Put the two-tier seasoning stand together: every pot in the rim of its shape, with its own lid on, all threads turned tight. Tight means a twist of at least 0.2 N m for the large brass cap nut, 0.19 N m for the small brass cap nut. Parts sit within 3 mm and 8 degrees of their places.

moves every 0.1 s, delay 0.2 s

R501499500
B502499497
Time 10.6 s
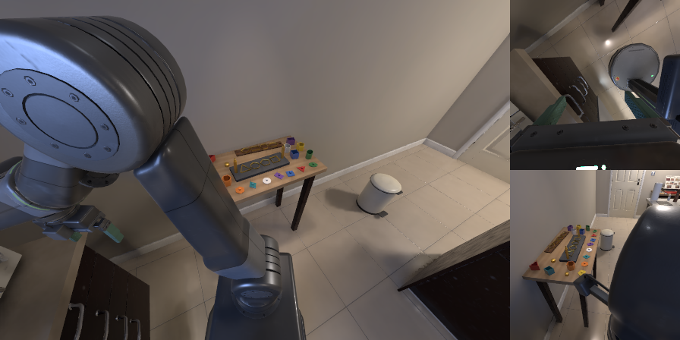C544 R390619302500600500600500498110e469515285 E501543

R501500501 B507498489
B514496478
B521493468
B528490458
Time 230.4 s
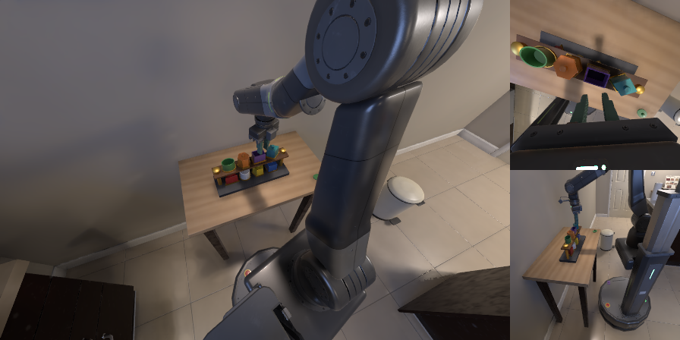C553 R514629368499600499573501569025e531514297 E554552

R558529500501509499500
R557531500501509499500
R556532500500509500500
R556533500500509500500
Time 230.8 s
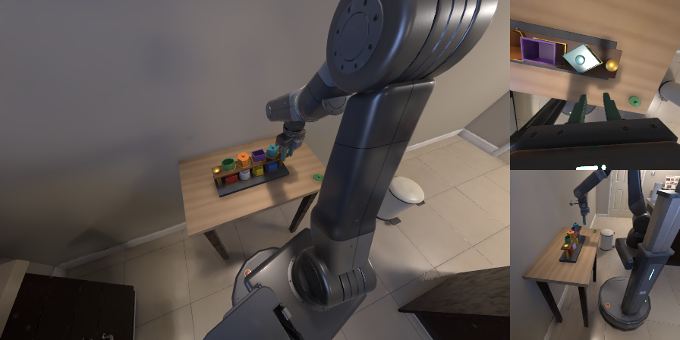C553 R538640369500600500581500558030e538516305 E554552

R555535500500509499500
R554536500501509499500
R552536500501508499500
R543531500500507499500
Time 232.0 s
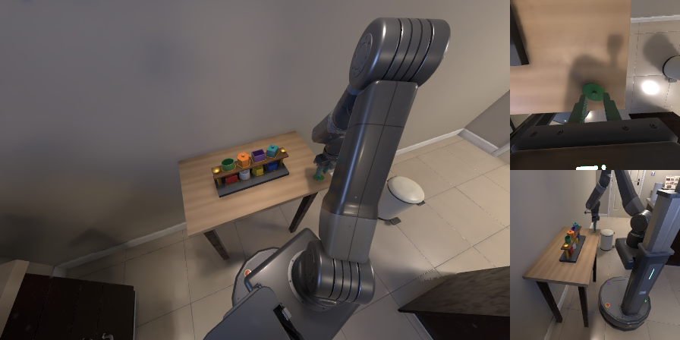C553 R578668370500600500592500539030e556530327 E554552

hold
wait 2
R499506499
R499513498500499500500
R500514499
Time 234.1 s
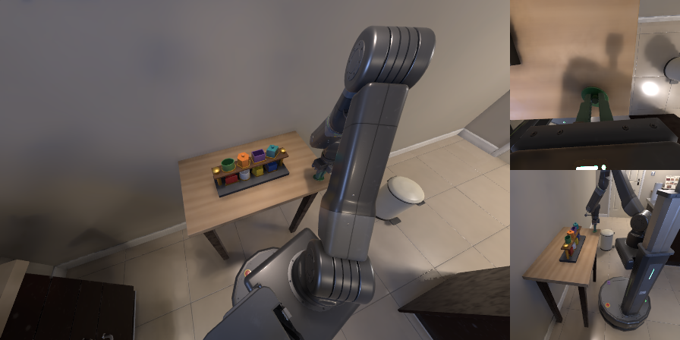C553 R577673369500600500592500540012e555532330 E554552

R457463496500494500500
R450461496500493500500
R448462495500493500500
R447463495500493501500
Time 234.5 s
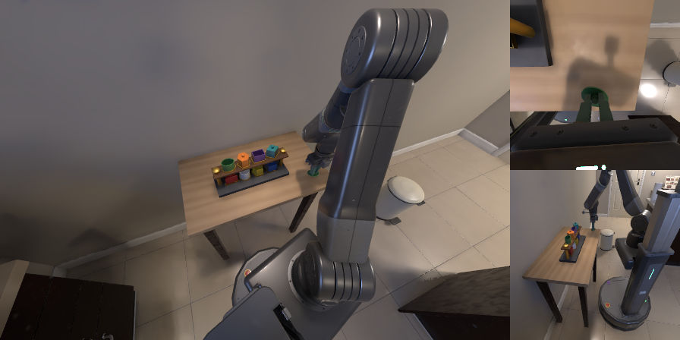C553 R563660368501600500589499546012e545523318 E554552

R446464496499493501500
R446466496499493501500
R445468496500493501500
R444470495500492501500
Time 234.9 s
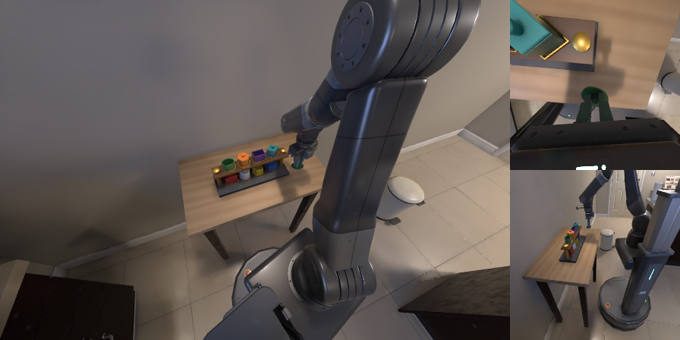C553 R540644367501600500584500555012e536516304 E554552

R442472496500492501500
R441474496500492501500
R440477496500492501500
R439482495500492501500
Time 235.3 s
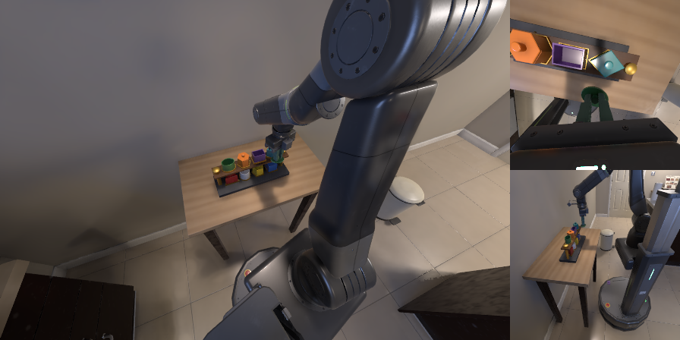C553 R516632365500600500577500564012e530513295 E554552

R438487496499492500500
R438496496499492500500
R440505496500492501500
R451512496500493501500
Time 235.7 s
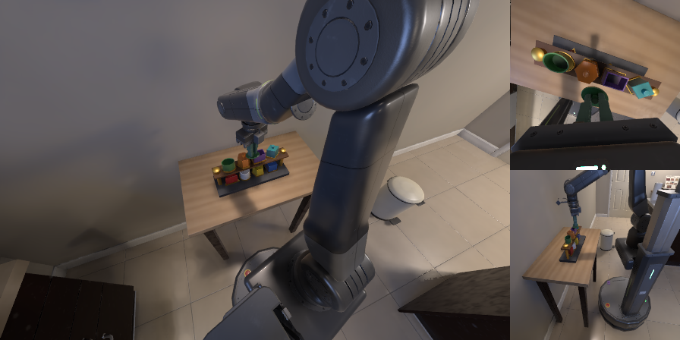C553 R490625363501600500569499573012e521515294 E554552

R465515497500495501500
R482511499
R495504500
hold
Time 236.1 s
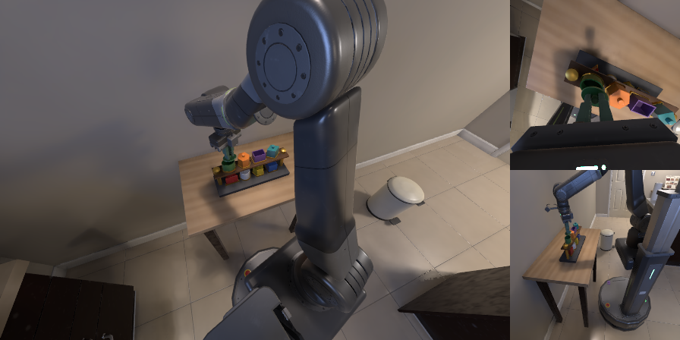C553 R471630361501600500562500578012e512519297 E554552

hold
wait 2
R502500500
R502500501
hold
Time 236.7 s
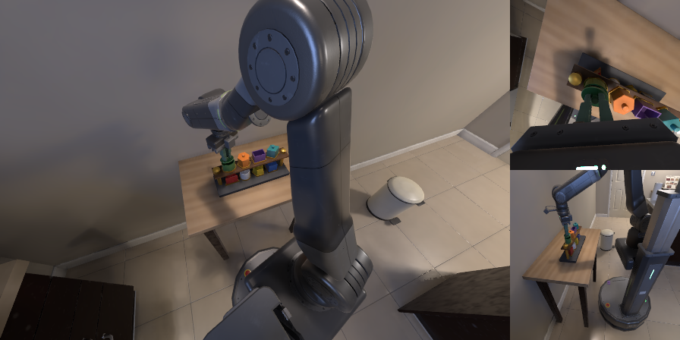C553 R471631361500600500562500578012e512519297 E554552

hold
hold
R502503499
R502506499500499500500
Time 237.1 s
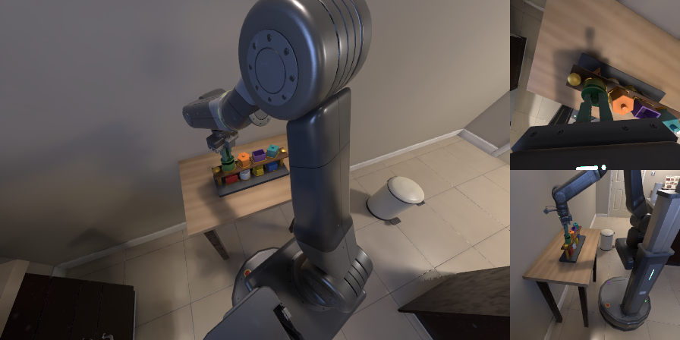C553 R471631362500600500562500578012e512519297 E554552

R501507500
R501506500
R501505499
R501505499
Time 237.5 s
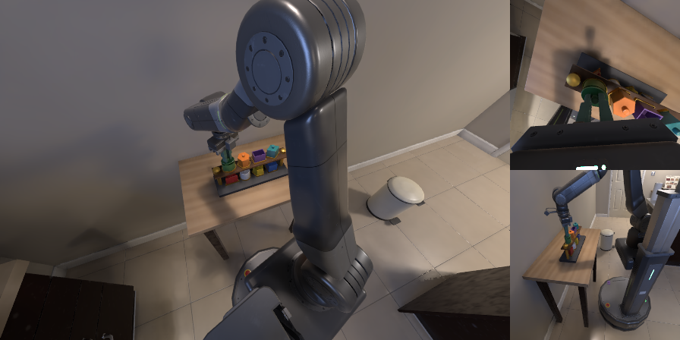C553 R471634362500600500561500579012e511520298 E554552

hold
hold
R501501500500500500513
hold
hold
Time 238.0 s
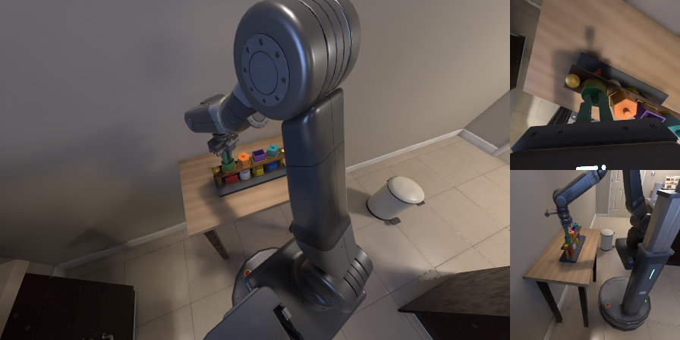C553 R471635362500600500561500579012e510520299 E554552

hold
R502498499
R502487499
R506477499500501501500
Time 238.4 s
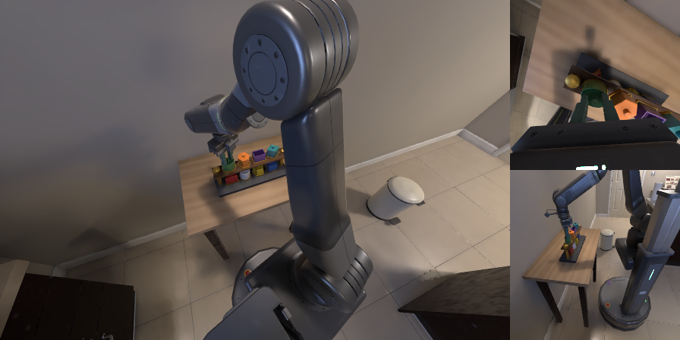C553 R471635361500600500561500579025e510520299 E554552

R522474499500505501500
R541477498500509500505
R556483497500512500500
R563489497500514500500
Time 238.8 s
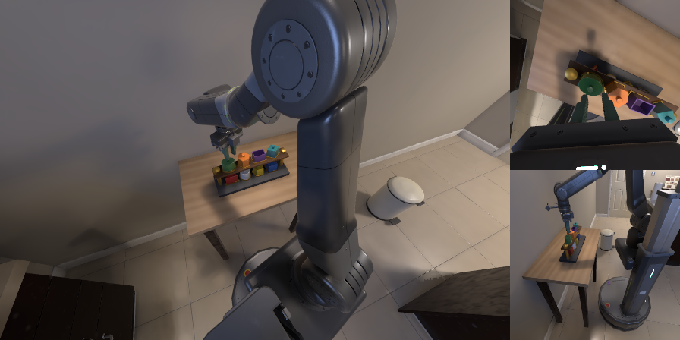C553 R480625361500600500567500575025e519516294 E554552

R566494497500515499500
R566497497500515499500
R566499496500515499500
R567500496500515499500
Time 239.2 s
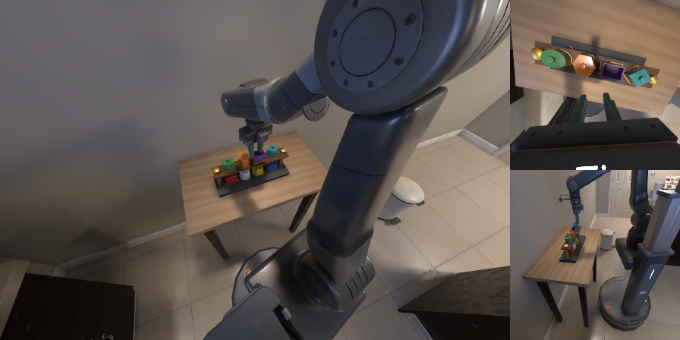C553 R507622360500600500581500559030e531511288 E554552

R567500496500515499500
R567501497500515500500
R567501497500515500500
R565501496500515499500
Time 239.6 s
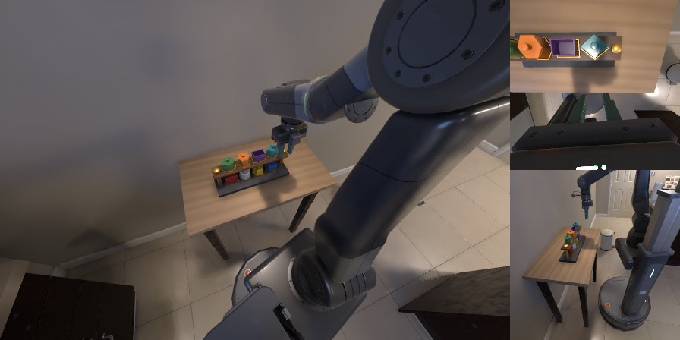C553 R534622359499600500592501539030e540509284 E554552

R555501497500512499500
R542501497500509499500
R523500499
R508500499500502499500
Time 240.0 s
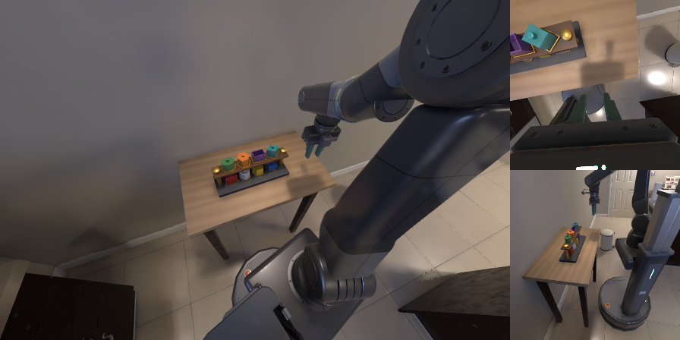C553 R557623358499600500598501522030e545509284 E554552

hold
R500500499500500499500
hold
hold
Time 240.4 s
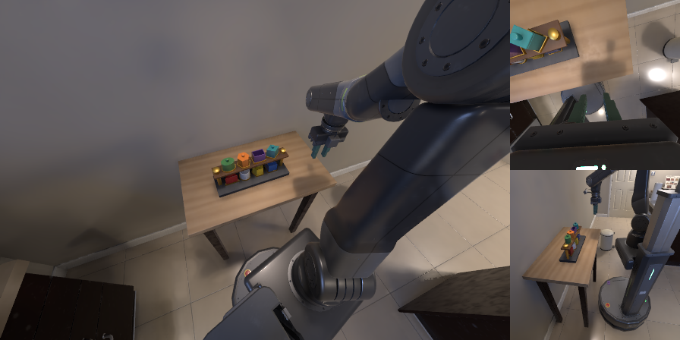C553 R559623358500600500598500521030e546509285 E554552

B500500495
B500500487
B500500477
B500500468
